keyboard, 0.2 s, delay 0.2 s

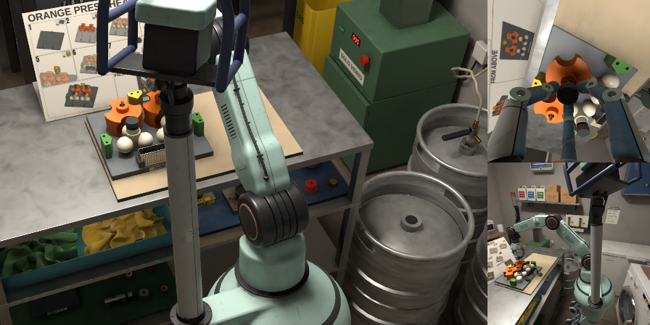R -164 1297 1668, 0 100 1, 30 1 -95, 31, tips 0 -25 147, 20 11 147, -20 11 146. Base. Camera 1444, 3 69 73, 100 -4 0

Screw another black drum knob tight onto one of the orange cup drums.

> x15
